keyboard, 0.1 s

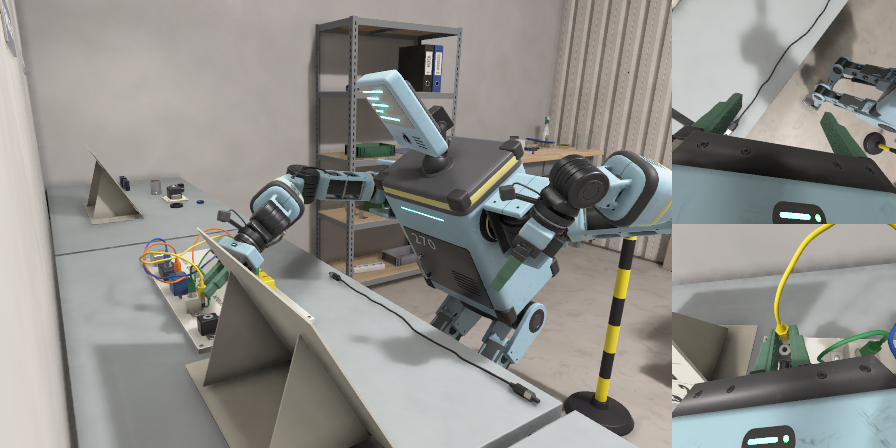R -266 391 900, -58 55 -60, -72 1 69, 16. L 322 319 824, -39 88 26, 55 -1 84, 110. Base. Camera 1354, 0 27 96, 100 -1 0

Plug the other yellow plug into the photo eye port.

R> d2 f2 s1 x16
